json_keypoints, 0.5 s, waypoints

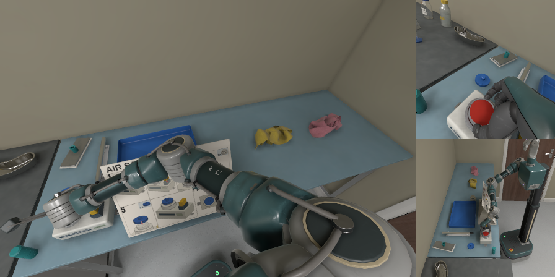R 538 278 913, -1 37 -93, 100 3 0, 33, tips 15 14 124, 16 78 126, 6 45 63, -10 43 56, -22 42 51. Base. Camera 120 -42 1533, 55 -35 -76, -53 -85 0
{"arm": {"points": [538.8, 233.6, 1024.0, 511.5, 277.6, 912.5, 564.4, 279.0, 912.7], "thumb": [15.4, 13.5, 124.2], "index": [15.8, 78.1, 125.6], "middle": [6.4, 44.8, 63.0], "ring": [-10.3, 43.3, 56.1], "little": [-22.0, 41.8, 50.7]}, "base": [0.0, 0.0, 0.000]}

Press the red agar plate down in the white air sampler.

{"arm": {"points": [539.1, 232.5, 1023.6, 510.8, 276.5, 912.2, 565.6, 277.9, 912.4], "thumb": [15.5, 11.9, 124.2], "index": [16.1, 79.9, 125.5], "middle": [6.4, 44.8, 62.9], "ring": [-10.4, 43.5, 55.9], "little": [-21.5, 41.4, 51.2]}, "base": [-0.1, 0.2, 0.000]}
